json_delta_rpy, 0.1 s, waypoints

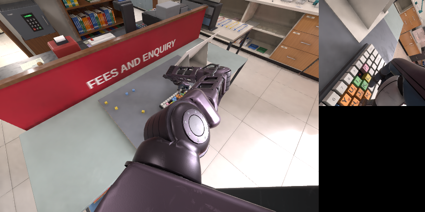R 89 -632 76, -15 25 -96, -54 -83 -13, 14, tips 12 21 104, 13 58 105, 6 36 62, -8 35 54, -18 33 49. Base. Head -72 54. Camera 71 -73 675, 18 -55 -81, -95 -30 0

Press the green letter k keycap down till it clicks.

{"arm": {"position": {"x": 0.5, "y": -1.2, "z": -13.9}, "thumb": {"thumb_x": -0.3, "thumb_y": -0.9, "thumb_z": -0.2}, "index": {"index_x": -0.2, "index_y": 0.2, "index_z": -0.1}, "middle": {"middle_x": 0.0, "middle_y": 0.2, "middle_z": -0.4}, "ring": {"ring_x": -0.1, "ring_y": -1.0, "ring_z": 0.8}, "little": {"little_x": 0.3, "little_y": 0.2, "little_z": -0.5}}, "base": {"forward": 0.5, "left": 0.6, "turn_left": 0.0}, "head": {"pan": 0.4, "tilt": 0.1}}
